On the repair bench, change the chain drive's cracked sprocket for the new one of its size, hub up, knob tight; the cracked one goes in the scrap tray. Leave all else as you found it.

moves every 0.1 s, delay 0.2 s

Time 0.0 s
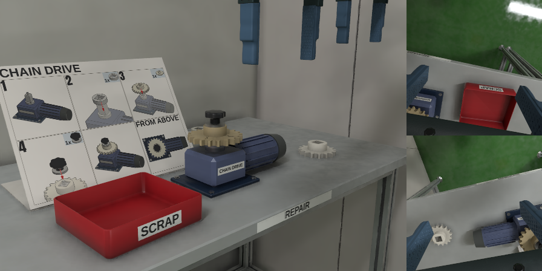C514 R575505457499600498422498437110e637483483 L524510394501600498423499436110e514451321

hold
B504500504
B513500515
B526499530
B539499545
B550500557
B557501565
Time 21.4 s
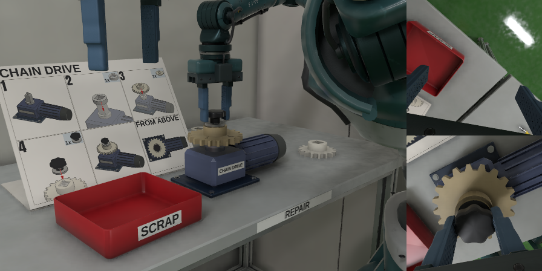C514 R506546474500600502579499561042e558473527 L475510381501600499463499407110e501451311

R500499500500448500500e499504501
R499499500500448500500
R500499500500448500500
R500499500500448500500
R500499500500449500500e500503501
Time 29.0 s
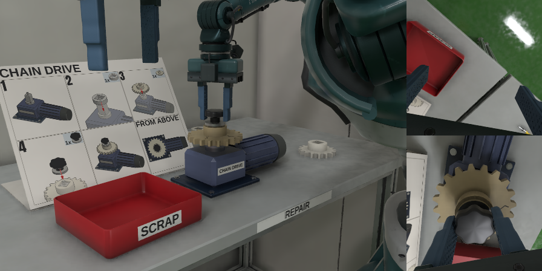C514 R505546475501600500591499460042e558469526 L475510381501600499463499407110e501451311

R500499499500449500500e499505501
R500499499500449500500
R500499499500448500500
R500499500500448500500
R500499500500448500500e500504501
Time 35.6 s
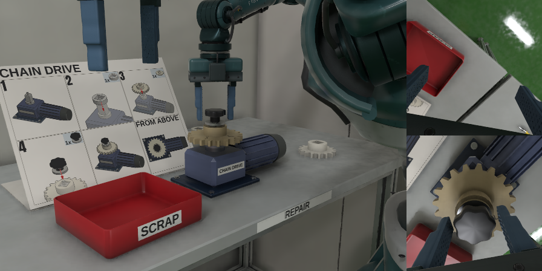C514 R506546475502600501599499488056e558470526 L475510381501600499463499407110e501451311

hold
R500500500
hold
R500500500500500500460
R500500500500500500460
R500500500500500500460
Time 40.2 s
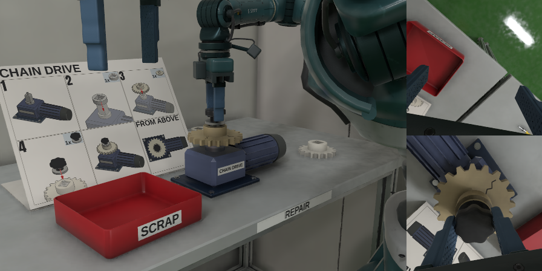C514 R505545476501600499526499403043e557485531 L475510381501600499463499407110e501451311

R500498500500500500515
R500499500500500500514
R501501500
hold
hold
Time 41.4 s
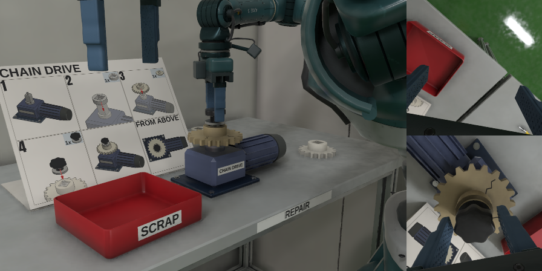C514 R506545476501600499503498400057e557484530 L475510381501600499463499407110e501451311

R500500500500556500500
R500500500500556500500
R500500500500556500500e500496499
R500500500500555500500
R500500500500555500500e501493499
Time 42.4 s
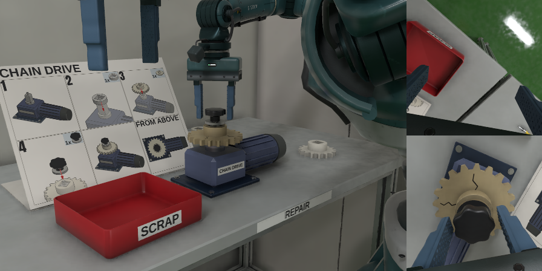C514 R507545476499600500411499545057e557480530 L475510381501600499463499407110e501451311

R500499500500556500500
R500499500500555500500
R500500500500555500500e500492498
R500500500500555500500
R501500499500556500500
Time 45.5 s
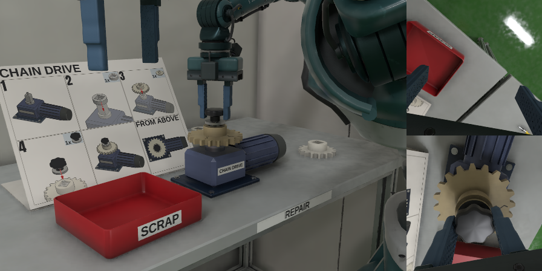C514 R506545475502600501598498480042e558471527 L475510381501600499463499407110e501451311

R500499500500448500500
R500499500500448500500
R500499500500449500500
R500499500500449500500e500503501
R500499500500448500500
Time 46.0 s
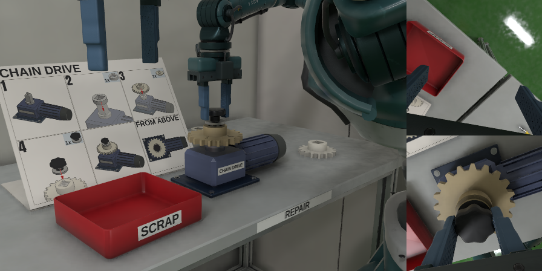C514 R506545474501600502573498568042e558475528 L475510381501600499463499407110e501451311

R500499500500448500500
R500499500500448500500
R500499500500448500500e500503501
R500498500500448500500
R500498500500448500500
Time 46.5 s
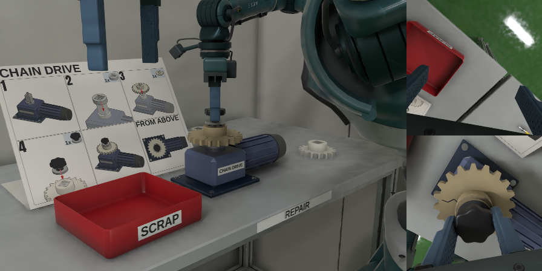C514 R507545475499600501486498599042e558477529 L475510381501600499463499407110e501451311

R500498500500449500500
R500498500500448500500e500502501
R500498500500448500500
R500498500500449500500
R500498500500448500500
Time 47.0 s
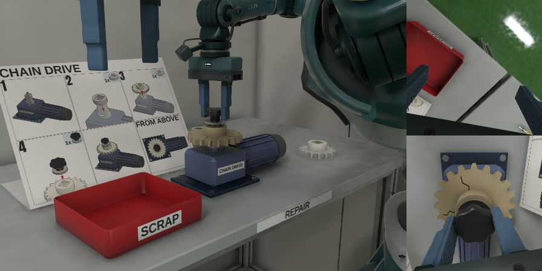C514 R508545476498600500410498545042e557479530 L475510381501600499463499407110e501451311

R500498500500448500500e500501500
R500498500500448500500
R500499500500449500500
R501500500500449500500
R501500500500448500500e501502501
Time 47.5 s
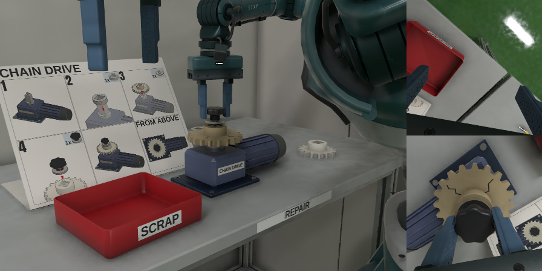C514 R507544477499600498417498444042e557482530 L475510381501600499463499407110e501451311

R500500500500448500500
R500500500500449500500
R500500500500449500500
R500499500501452500500e499501500
R500499500501469500500
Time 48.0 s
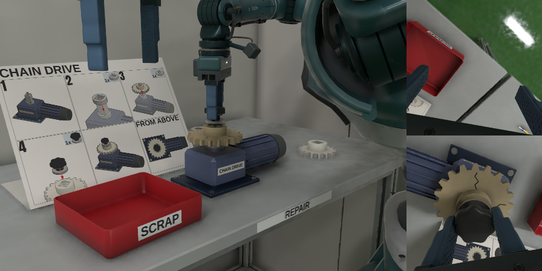C514 R506544476500600498489498401042e558484531 L475510381501600499463499407110e501451311

hold
hold
hold
R501492502
R501486505
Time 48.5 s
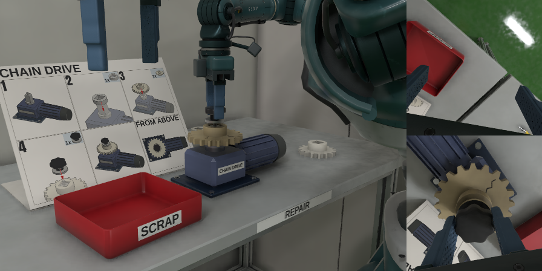C514 R505544476501600499525499403043e557484531 L475510381501600499463499407110e501451311

R503489517
R506496529
R509501539
R511502544
R511503545
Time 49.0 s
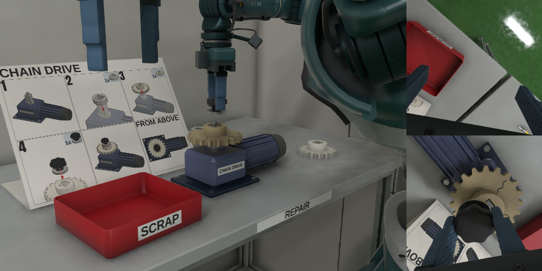C514 R507540485501600499525499403043e568485534 L475510381501600499463500407110e501451311

R509504545e534506507
R509508544
R509512540
R507513528e516522503
R503510514e505531502 Le500500500
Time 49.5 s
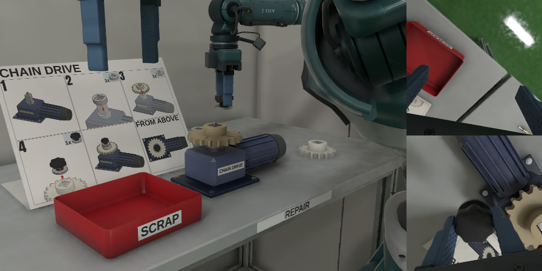C514 R513543509501600499525498403043e585490538 L475510381501600499463500407110e501451311

R501506506e500532501 Le500500500
R500502503e500519500
R500500501e500506500
Re500501500
hold
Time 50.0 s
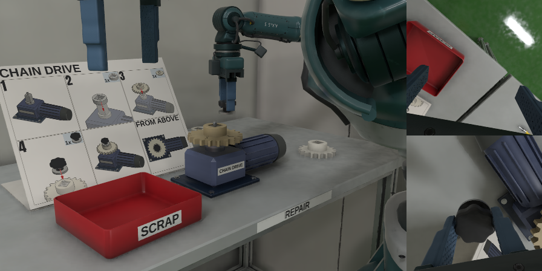C514 R515547515501600499525499403043e587502538 L475510381501600499463500407110e501451311

hold
hold
hold
R502505506500507499500
R503510512500514499500
R503513515500517500500
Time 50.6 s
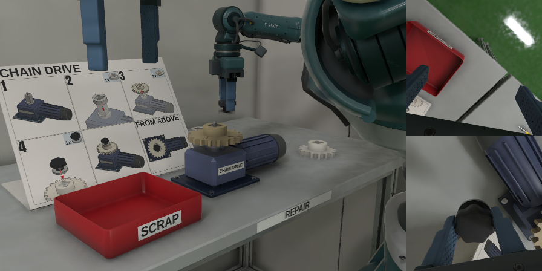C514 R515547515501600499524499403043e587502538 L475510381501600499463499407110e501451311

R503514515500518500500
R502516514500519500500
R502518512500519500500
R502520509500518500500
R501520507500518501500
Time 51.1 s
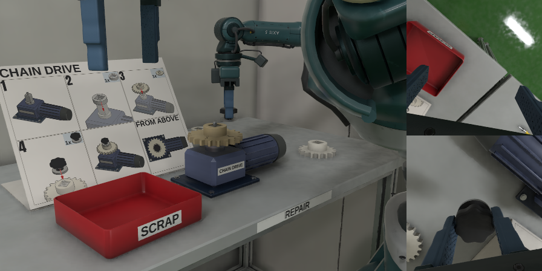C514 R517555523501600498491498400043e591504538 L475510381501600499463499407110e501451311

R500519505500517501500
R500518504500514500500
R500516502500510500500
R500512501500507500500
R500506500500504500500
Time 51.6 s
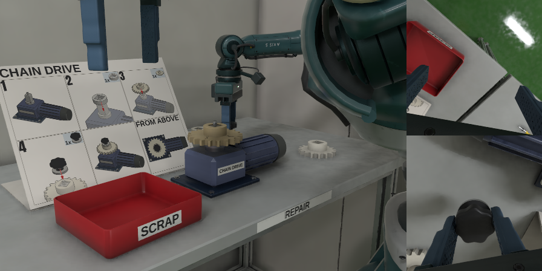C514 R517566526501600498462498407043e592506538 L475510381501600499463499407110e501451311

hold
hold
hold
R500506500501500500500
R499512500
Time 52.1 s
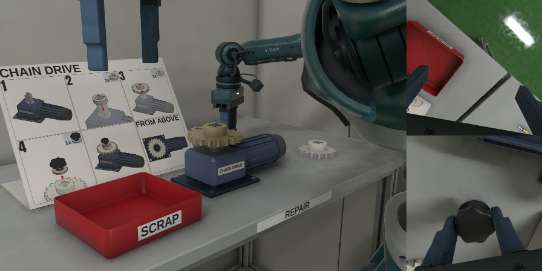C514 R517568526500600498458498409043e592506538 L475510381501600499463499407110e501451311

R500515500
R500515500
R500513500
R500511500
R500509500
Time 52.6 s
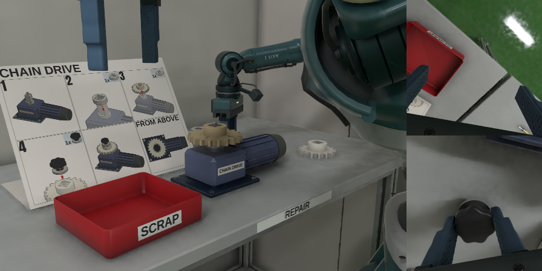C514 R517576526501600499457499410043e591508538 L475510381501600499463499407110e501451311

R501508500
R500506500
R500504500
hold
R500501500
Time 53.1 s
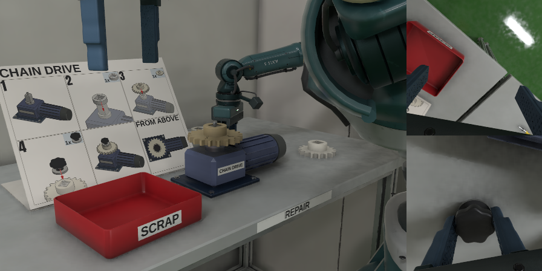C514 R517579526500600499457499409043e590509537 L475510381501600499463499407110e501451311

hold
hold
R500501500500500500530
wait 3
R500500500
hold
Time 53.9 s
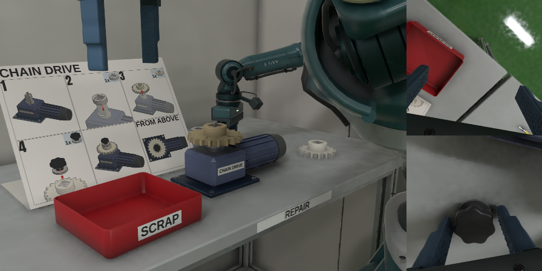C514 R517580526500600499458499409065e590509537 L475510381501600499463499407110e501451311

hold
hold
R500490500
R499480500
R499471500500501500500
R500466498500503500500
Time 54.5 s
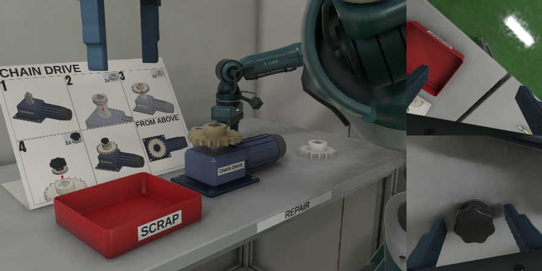C514 R517577526500600499457499409073e591508538 L475510381501600499463499407110e501451311

R498462493500508500500
R497463487500514500500
R496467483500517500500
R496472481500518499500
R496478479500518499500e489493501
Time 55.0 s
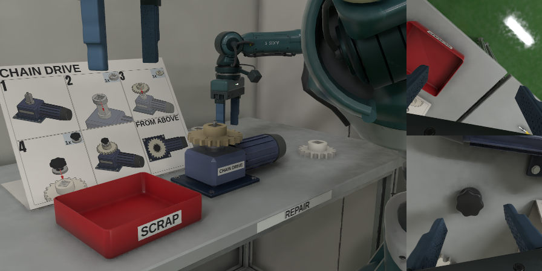C514 R516558523499600499444499417073e590505538 L475510381501600499463499407110e501451311

R496482476500518500500
R495484474500519500500
R494486472499519500500
R493487470499519500500
R493488469500518500500
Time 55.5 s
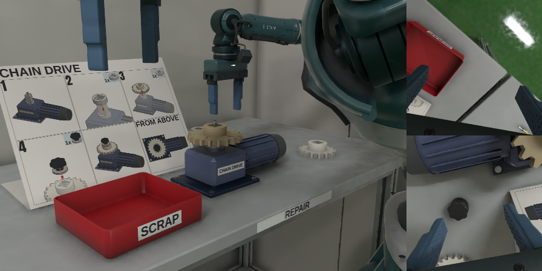C514 R514547510500600499419499441073e581503538 L475510381501600499463499407110e501451311

R492491468500518500500
R493494467500519500500
R493497467500519500500
R493500468500519500500
R493504468500519500500
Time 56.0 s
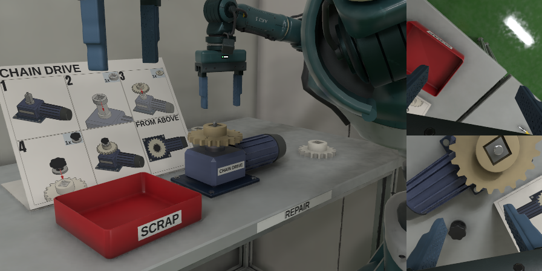C514 R510542493499600499404499472073e567502535 L475510381501600499463499407110e501451311

R493507470500517501500
R495513475499514501500
R497518481499510500500
R499519490500505500500
R500518497
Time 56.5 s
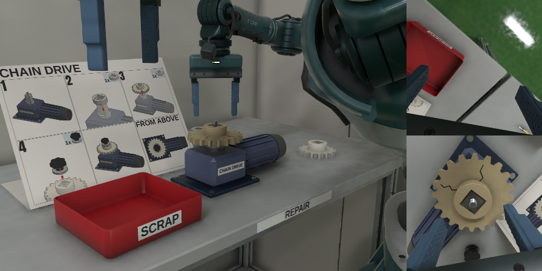C514 R507546477498600500400498502073e555505531 L475510381501600499463499407110e501451311

R501514500
R501510501
R501505500
hold
R500500500
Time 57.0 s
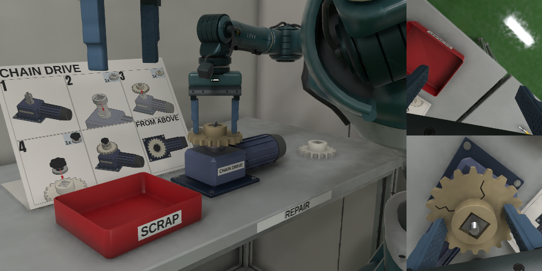C514 R507554476499600500400499505073e556508531 L475510381501600499463499407110e501451311

hold
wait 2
R499500501499500500460
R499499502499500500460
R499499501500500500460
R500500501500500500460
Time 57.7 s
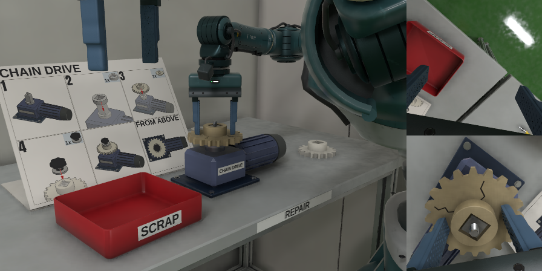C514 R507554476498600499400498505057e556508531 L475510381501600499463499407110e501451311

R500500500500500500490
R500500500500500500490
R500500500500500500490
hold
hold
hold
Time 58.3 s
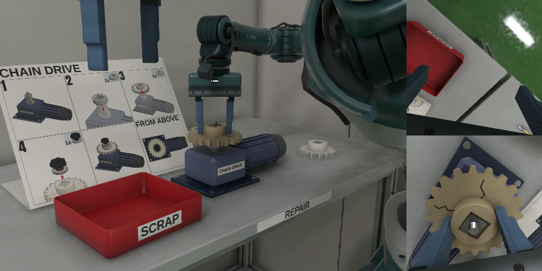C514 R507554476498600499400498505051e556508531 L475510381501600499463499407110e501451311

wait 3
R500499500
R500498500
R500496500
R500495500
R500496500
R500496500
R499495500
R499494501
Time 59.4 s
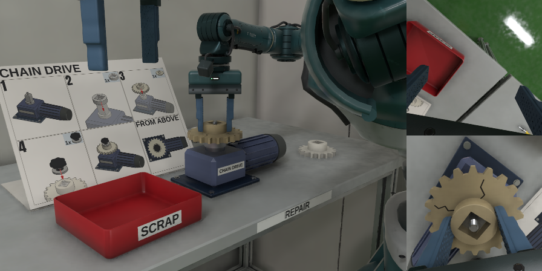C514 R507552476498600499400498505051e556508531 L475510381501600499463499407110e501451311

R500493501
R500492501
hold
hold
hold
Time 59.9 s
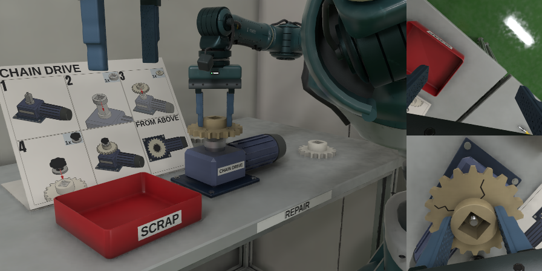C514 R507549476498600499400498505051e556506531 L475510381501600499463499407110e501451311

R499495501
R499490501
R499484501
R499480500e497487499
R496480493500498500500e490487496
